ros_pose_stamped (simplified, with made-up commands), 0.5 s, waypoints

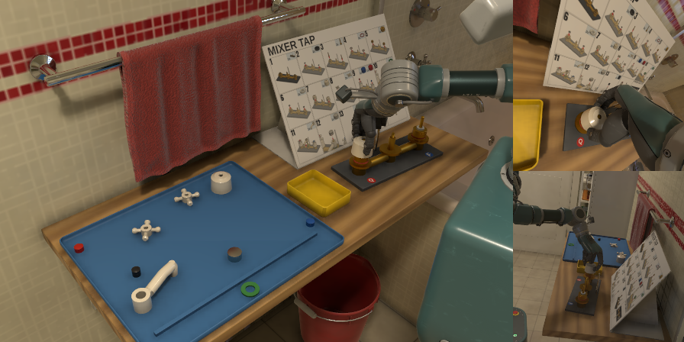R 422 -458 92, 0 0 -100, 67 -74 0, 39, tips 16 18 124, 23 73 125, 6 72 125, -10 43 56, -22 42 51. Base. Camera 49 486 698, 48 -67 -57, -81 -58 1
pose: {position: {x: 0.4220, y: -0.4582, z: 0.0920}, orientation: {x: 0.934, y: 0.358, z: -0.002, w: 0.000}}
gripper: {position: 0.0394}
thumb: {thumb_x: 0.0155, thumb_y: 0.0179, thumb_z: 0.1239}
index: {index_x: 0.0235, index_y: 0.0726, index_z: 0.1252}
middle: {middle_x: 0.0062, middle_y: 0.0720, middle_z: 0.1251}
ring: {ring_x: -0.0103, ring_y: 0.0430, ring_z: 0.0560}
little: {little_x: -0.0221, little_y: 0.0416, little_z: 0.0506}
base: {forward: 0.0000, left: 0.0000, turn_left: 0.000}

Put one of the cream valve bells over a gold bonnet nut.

pose: {position: {x: 0.4217, y: -0.4577, z: 0.0886}, orientation: {x: 0.934, y: 0.358, z: -0.002, w: 0.000}}
gripper: {position: 0.0249}
thumb: {thumb_x: 0.0165, thumb_y: 0.0287, thumb_z: 0.1221}
index: {index_x: 0.0228, index_y: 0.0670, index_z: 0.1243}
middle: {middle_x: 0.0062, middle_y: 0.0664, middle_z: 0.1232}
ring: {ring_x: -0.0107, ring_y: 0.0425, ring_z: 0.0558}
little: {little_x: -0.0217, little_y: 0.0416, little_z: 0.0505}
